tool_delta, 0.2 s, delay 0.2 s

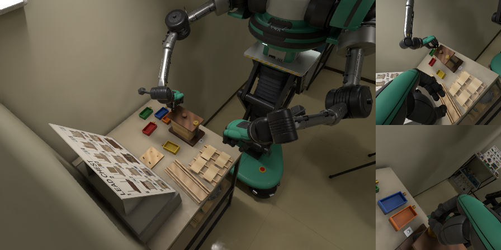R -140 733 708, -1 100 1, 32 0 95, 0, tips 29 49 118, 29 53 125, 10 56 125, -10 43 56, -22 42 51. L 107 562 359, -7 100 -6, 58 0 -81, 13, tips 15 -33 124, 24 -61 125, 7 -61 125, -10 -40 66, -21 -39 60. Base. Camera 1672, -7 78 63, 100 9 0

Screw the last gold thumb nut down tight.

R499493500501500500501t492521489i490482491m495481489r500500500l501499500 L498501501500500500500t500500500i501499500m500500500r500500500l500500500 B500500500
